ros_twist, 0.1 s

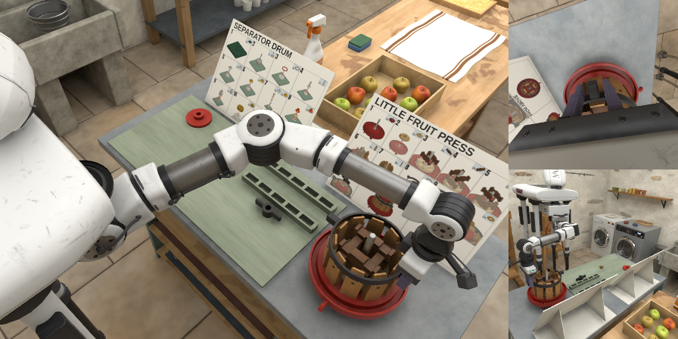R 665 -465 156, 0 0 -100, -100 3 0, 35. Base. Camera 157 -489 931, 48 45 -75, 70 -71 2

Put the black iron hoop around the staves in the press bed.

twist: {linear: {x: 0.000, y: 0.001, z: -0.004}, angular: {x: 0.00, y: 0.00, z: 0.00}}
gripper: {position: 0.046}
cmd_vel: {linear: {x: 0.000, y: 0.000}, angular: {z: 0.00}}
